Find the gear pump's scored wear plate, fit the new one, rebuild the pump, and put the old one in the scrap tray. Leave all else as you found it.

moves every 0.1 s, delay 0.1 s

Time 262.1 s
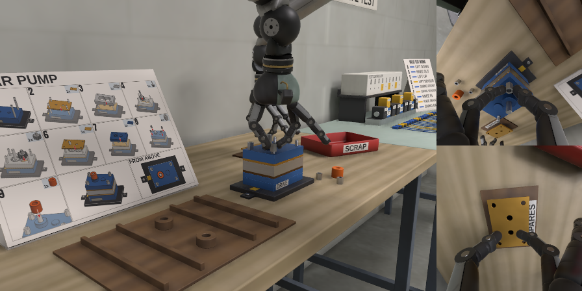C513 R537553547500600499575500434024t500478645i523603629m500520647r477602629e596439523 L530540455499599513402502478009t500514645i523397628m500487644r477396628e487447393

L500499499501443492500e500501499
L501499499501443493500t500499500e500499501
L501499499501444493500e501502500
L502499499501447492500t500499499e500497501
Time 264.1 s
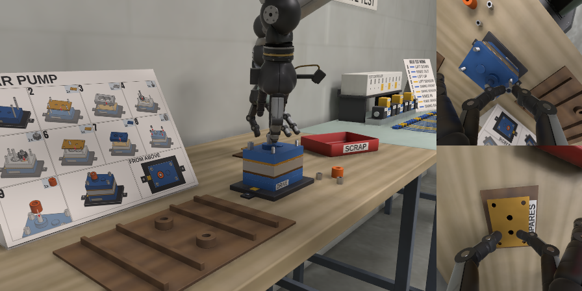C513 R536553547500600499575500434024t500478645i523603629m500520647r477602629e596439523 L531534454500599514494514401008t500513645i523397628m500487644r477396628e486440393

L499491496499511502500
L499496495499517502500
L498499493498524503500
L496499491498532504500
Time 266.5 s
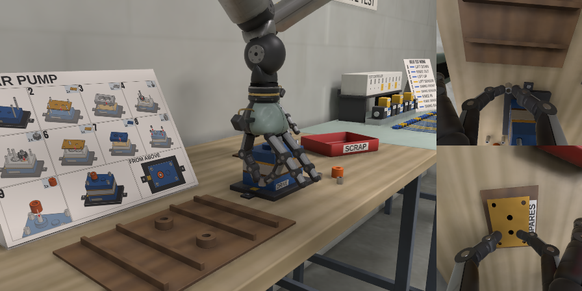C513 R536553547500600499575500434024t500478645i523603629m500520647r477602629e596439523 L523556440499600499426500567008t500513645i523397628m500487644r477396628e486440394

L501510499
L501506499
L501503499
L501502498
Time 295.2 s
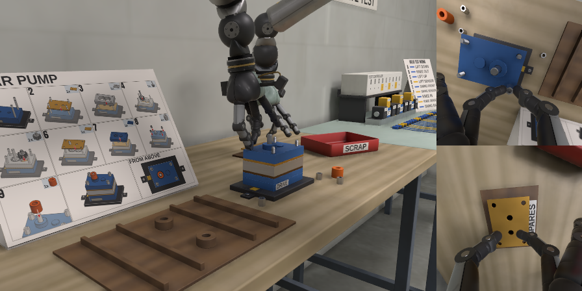C513 R536553547500600499575500434024t500478645i523603629m500520647r477602629e596439523 L519541465514599500467505406010t500515645i523397628m500488645r477396628e489445399

L501500498495461499500t500495500e500496503
L501500498496476499500t500494499
L501500498498488500500t500493498
Lt500492497
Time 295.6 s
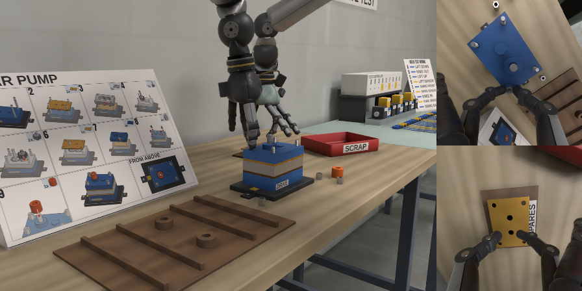C513 R537553547500600499575500434024t500478645i523603629m500520647r477602629e596439523 L520541465515599500518498402009t500514646i523397628m500487645r477396628e489444400

Lt500491496
hold
Lt500500499m500507498
Lt500501500m500503499
Lm500501500
L501500499500501500500m500499500
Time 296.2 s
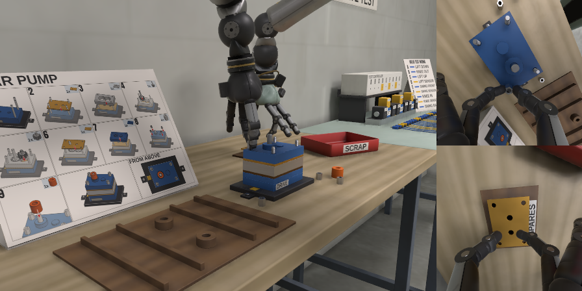C513 R536553547500600499575500434024t500478645i523603629m500520647r477602629e596439523 L520541465514599500519498402011t500514646i523397628m500486645r477396628e489444400

L501500499500502500500t500501500m500499500
L500499498501506500500m500499500
L500498498502513500500t500504500m500497500
L500498499505530500500t500504500m500496500
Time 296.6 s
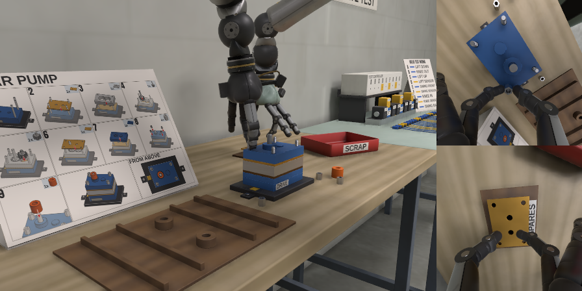C513 R537553547500600499575500434024t500478645i523603629m500520647r477602629e596439523 L520541464514599500508499400014t500516646i523397628m500484645r477396628e489444400

L501499500507547500500e500487506
L500498500507553500500t500504500
L500496500508555500500m500499501r500501501
L500495499508555500500t500502499
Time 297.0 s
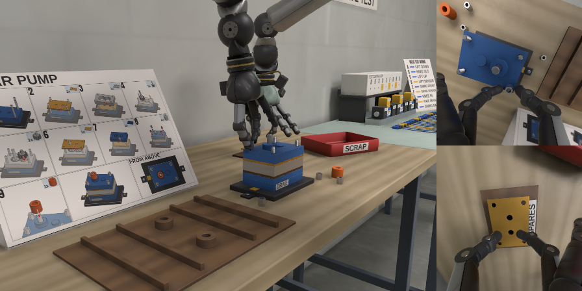C513 R537553547500600499575500434024t500478645i523603629m500520647r477602629e596439523 L519540465515599500437509423022t500520646i523397628m500481645r477397628e489438402

L500495499508555501500m500500501e501482507
L501496499508555501500i500501501e502481508
L501497499508556500500e503483510
L501499500507555500500
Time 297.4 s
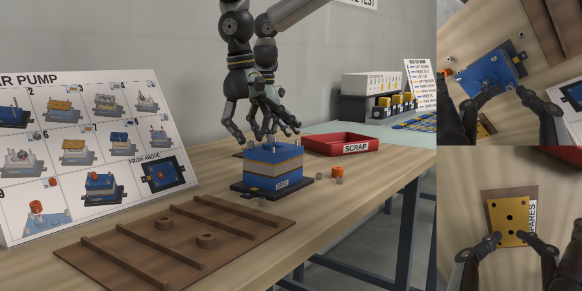C513 R537553547500600499575500434024t500478645i523603629m500520647r477602629e596439523 L519539466514599500401514498023t500521645i523397629m500481646r477397629e489430404

L500501500508555500500
L500503499508555500500
L501504499508555500500
L501503499508555501500e506484512
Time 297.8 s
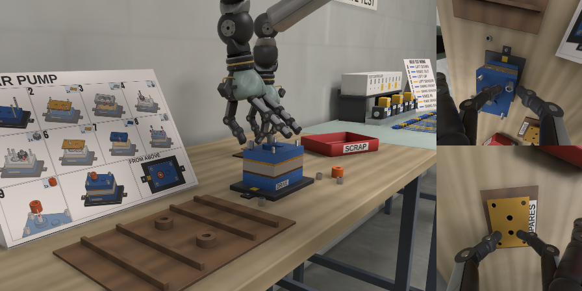C513 R536553547500600499575500434024t500478645i523603629m500520647r477602629e595439523 L520540466514599500433510573023t500521645i523398629m500481646r477397629e491425408

L501500499508556501500
L501498500508556500500e504493506
L501499499507554500500e500502501
L501500498508555500500e501503501
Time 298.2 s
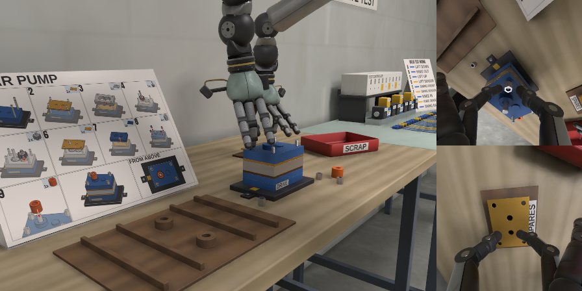C513 R537553547500600499575500434024t500478645i523603629m500520647r477602629e596439523 L520540466513599500511499599023t500521645i523398629m500481646r477397629e493420410

L501500499508554500500e500501501
L501499499508555500500e500504500
L501499499508556500500e501503501
L501500498508555500500e501502501
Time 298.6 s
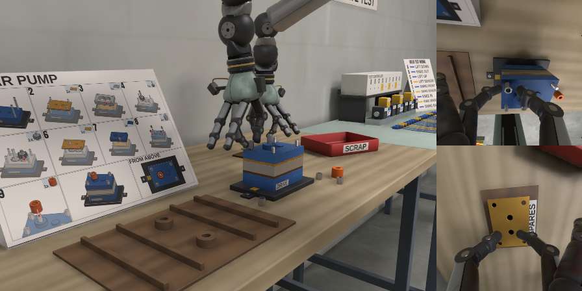C513 R537553547500600499575499434024t500478645i523603629m500520647r477602629e596439523 L521541466514599501582488557023t500521645i523398629m500481646r477397629e492421410

L501499498508554501500
L501499498508555501500
L501499498507553500500
L501499499505537500500
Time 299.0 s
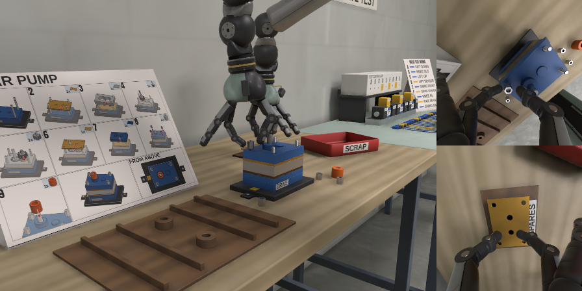C513 R536553547500600499575500434024t500478645i523603629m500520647r477602629e596439523 L521541465514599501597487478022t500521645i523398629m500481646r477397629e495416413

L501499499503521500500
L500500498501509500500
hold
hold
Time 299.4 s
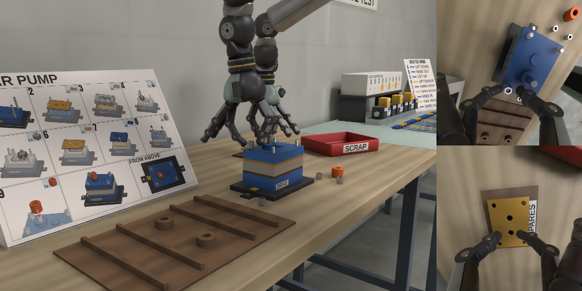C513 R537553547500600499575500434024t500478645i523603629m500520647r477602629e596439523 L521541465514599501590488459022t500521645i523398629m500481646r477397629e496415414

hold
Lt500492500i500499499m500509497r500499499
Lm500510497
Lm500510496
Lt500497500m500509496
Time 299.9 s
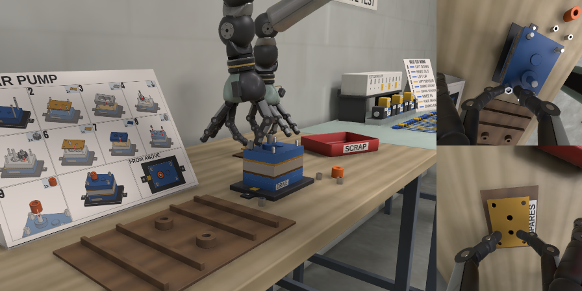C513 R536553547500600499575500434024t500478645i523603629m500520647r477602629e596439523 L521541465514599501590488459011t500514645i523397629m500486645r477397628e496415414

Lt500498500m500509496
Lt500496500
Lt500495500
Lt500494500
Lt500494499
Lt500494498
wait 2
L500499499500492500500
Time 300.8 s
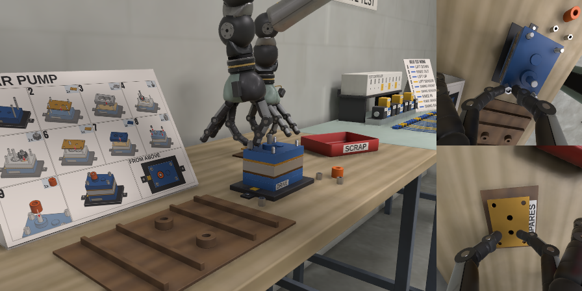C513 R537553547500600499575500434024t500478645i523603629m500520647r477602629e596439523 L521541465514599501590488459009t500512646i523397629m500486644r477396628e496415414

L500499499498481500500
L500499499496465500500
L500499499494452500500
L500498499493447499500
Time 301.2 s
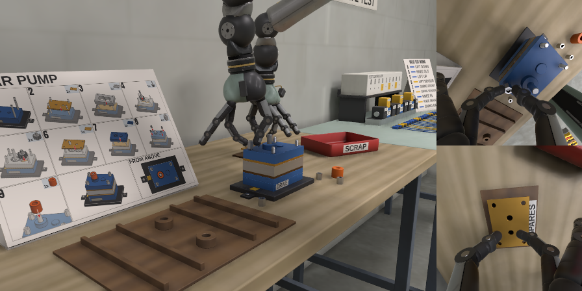C513 R537553547500600499575500434024t500478645i523603629m500520647r477602629e596439523 L521541465514599502599486508009t500512646i523397628m500486644r477396628e493419411

L500499499492446499500
L501499499492445500500
L501499499493447500500
L501499499493445500500
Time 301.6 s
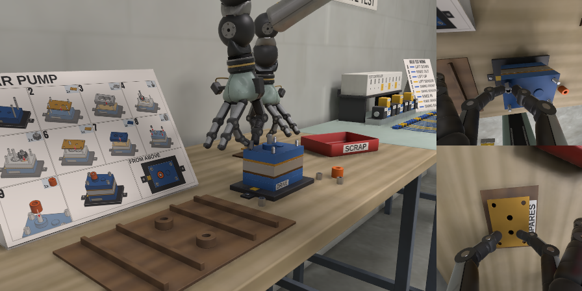C513 R537553547500600499575500434024t500478645i523603629m500520647r477602629e596439523 L521541466513599501561491579009t500513646i523397628m500486644r477396628e490426407

L501499499492445500500
L500499499492445499500
L500499499492446499500e499514495
L500500498492445500500
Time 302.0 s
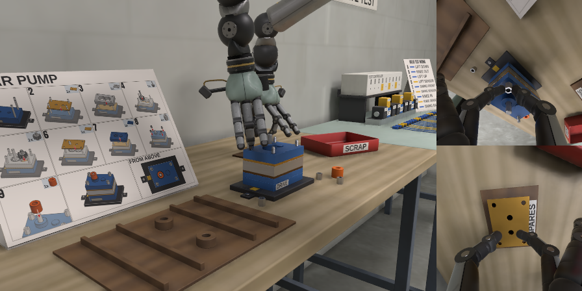C513 R536553547500600499575500434024t500478645i523603629m500520647r477602629e596439523 L520541467513599501482502598009t500513646i523397628m500486644r477396628e489433404

L501499498492446500500
L501499498493447499500t500501498
L500500498493446499500e501513498
L500499498492446500500t500500497
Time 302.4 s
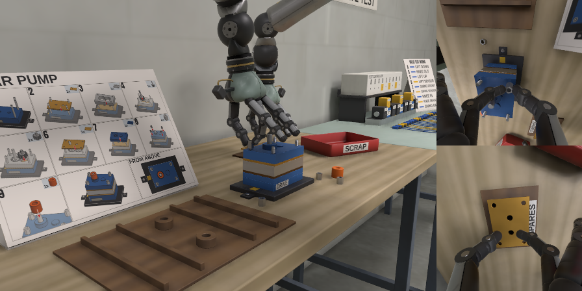C513 R536553547500600499575500434024t500478645i523603629m500520647r477602629e596439524 L519541466514599500416512552010t500515645i523397628m500487644r477396628e489440401

L499499499492446500500t500498497
L499499499492445500500t500496498
L499499499493446500500t500494499e501508498
L499499499493445500500e500500500
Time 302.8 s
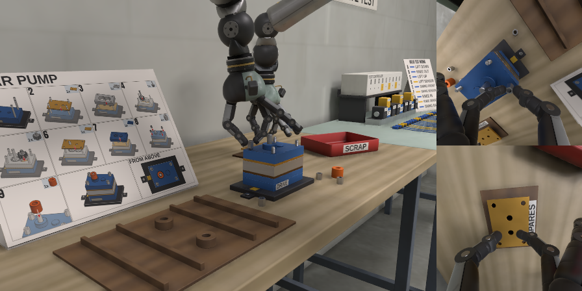C513 R537553547500600499575500434024t500478645i523603629m500520647r477602629e596439523 L519541465514599500405513472010t500514644i523397628m500487644r477396628e489445399

L500498498492445499500e500499500
L501498499492446499500e501498503
L501499499493446500500
L502499499493446500500e501501502
